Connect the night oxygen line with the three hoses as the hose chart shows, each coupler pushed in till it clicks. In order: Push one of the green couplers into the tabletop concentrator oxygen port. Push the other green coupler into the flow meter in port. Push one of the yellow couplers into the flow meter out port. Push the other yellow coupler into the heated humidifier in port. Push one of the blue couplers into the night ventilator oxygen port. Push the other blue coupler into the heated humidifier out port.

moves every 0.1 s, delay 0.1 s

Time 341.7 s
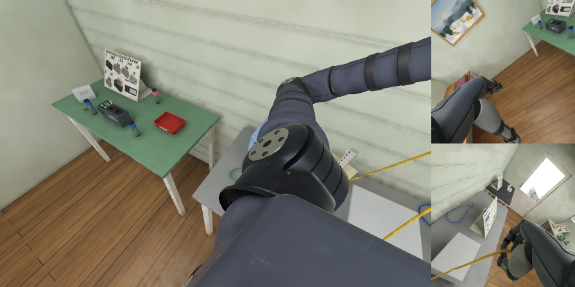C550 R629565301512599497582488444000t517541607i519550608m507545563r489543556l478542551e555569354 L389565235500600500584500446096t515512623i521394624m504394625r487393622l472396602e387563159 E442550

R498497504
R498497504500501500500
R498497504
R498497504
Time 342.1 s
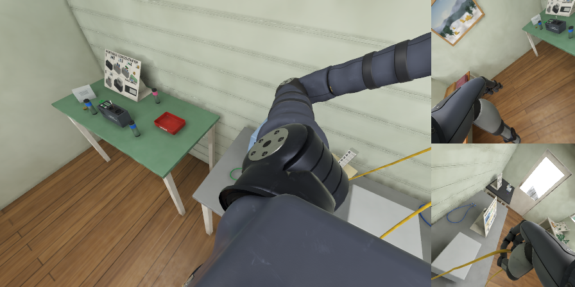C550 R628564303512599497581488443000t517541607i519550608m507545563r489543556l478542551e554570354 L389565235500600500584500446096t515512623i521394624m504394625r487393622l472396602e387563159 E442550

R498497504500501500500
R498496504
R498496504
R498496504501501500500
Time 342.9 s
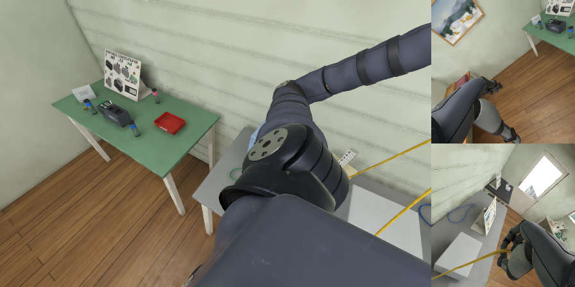C550 R626563307512599497580488441000t517541607i519550608m507545563r489543556l478542551e553572354 L389565235500600500584500446096t515512623i521394624m504394625r487393622l472396602e387563159 E442550

R497496504
R497496504
R498496504500501500500
R498496505
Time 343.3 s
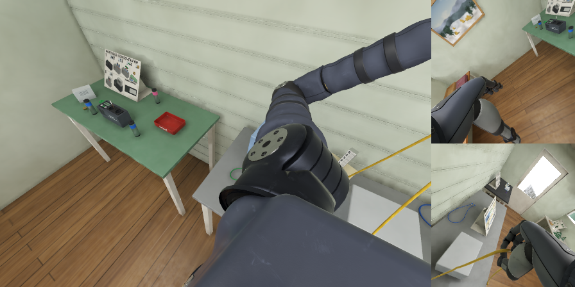C550 R625561310512599496580488441000t517541607i519550608m507545563r489543556l478542551e552572354 L389565235500600500584500446096t515512623i521394624m504394625r487393622l472396602e387563159 E442550

R498496505
R498497504500501501500
R498497504
R498496505501501500500
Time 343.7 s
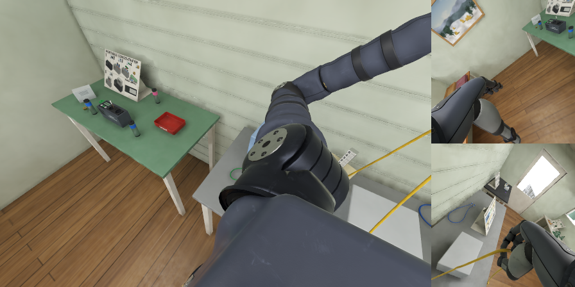C550 R625560312512599496579488440000t517541607i519550608m507545563r489543556l478542551e552573354 L389565235500600500584500446096t515512623i521394624m504394625r487393622l472396602e387563159 E442550

R498496505
R498497504500501500500
R498497504
R498496504
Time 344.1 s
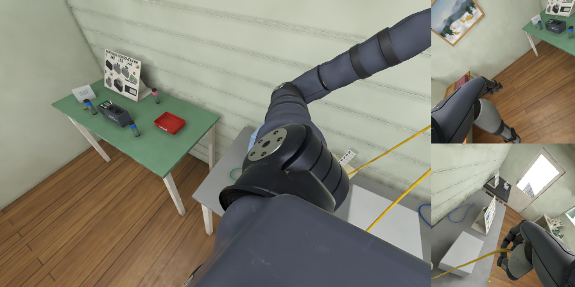C550 R624560314512599496578488438000t517541607i519550608m507545563r489543556l478542551e551573354 L389565235500600500584500446096t515512623i521394624m504394625r487393622l472396602e387563159 E442550

R498496504501501500500
R498497504
R498497504500501500500
R497497505500501500500
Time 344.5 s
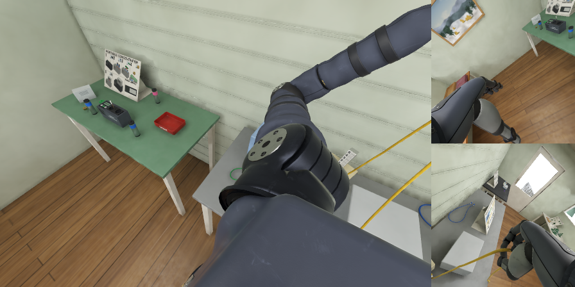C550 R624559316512599496577488437000t517541607i519550608m507545563r489543556l478542551e551573354 L389565235500600500584500446096t515512623i521394624m504394625r487393622l472396602e387563159 E442550

R497497505
R498497504500501500500
R498496504
R498496504
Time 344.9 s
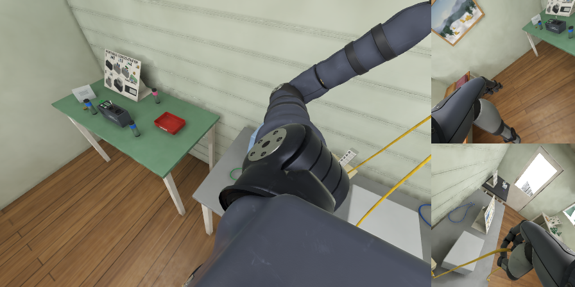C550 R623558319512599495576488436000t517541607i519550608m507545563r489543556l478542551e551574354 L389565235500600500584500446096t515512623i521394624m504394625r487393622l472396602e387563159 E442550

R498497504501501500500
R498497504e503502498
R498497505500501500500
R499497505
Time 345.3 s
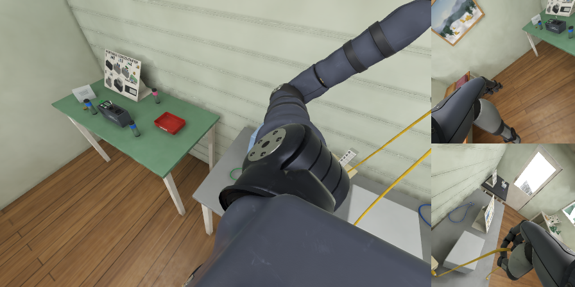C550 R622557321512599496575488435000t517541607i519550608m507545563r489543556l478542551e551574354 L389565235500600500584500446096t515512623i521394624m504394625r487393622l472396602e387563159 E442550

R498497505500501500500
R498497504
R498497504500501500500
R498497504
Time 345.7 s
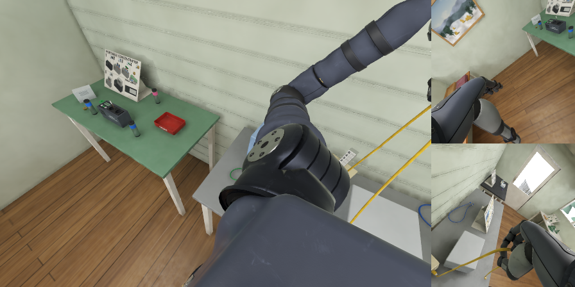C550 R621556323512599495574488434000t517541607i519550608m507545563r489543556l478542551e551575354 L389566235500600500584500446096t515512623i521394624m504394625r487393622l472396602e387563159 E442550

R498497505501501500500
R499497504e498496502
R499498502
R499498500
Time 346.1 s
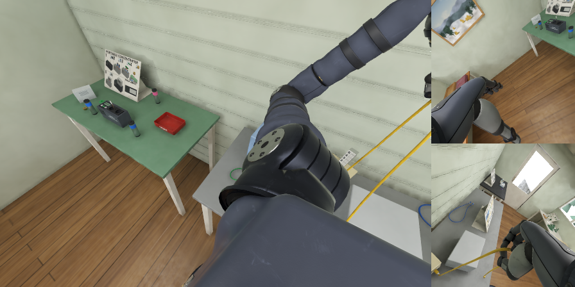C550 R621556325512599495574488433000t517541607i519550608m507545563r489543556l478542551e551574354 L389566235500600500584500446096t515512623i521394624m504394625r487393622l472396602e387563159 E442550

hold
hold
hold
hold
